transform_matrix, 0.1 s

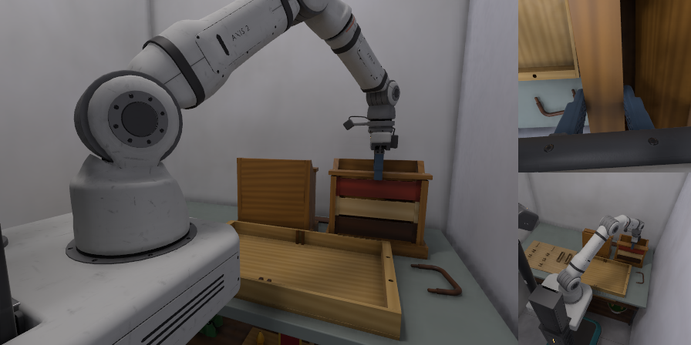R 649 -274 223, 0 0 -100, 99 11 0, 39. Base. Camera -180 -320 343, 88 46 -15, 46 -89 -1
matrix: -0.115 0.993 -0.001 0.649 0.993 0.115 0.001 -0.274 0.002 -0.001 -1.000 0.223; gripper: 0.039
base: 0.000 0.000 0.000

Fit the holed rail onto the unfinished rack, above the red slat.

matrix: -0.115 0.993 0.000 0.650 0.993 0.115 0.001 -0.274 0.001 0.000 -1.000 0.219; gripper: 0.029
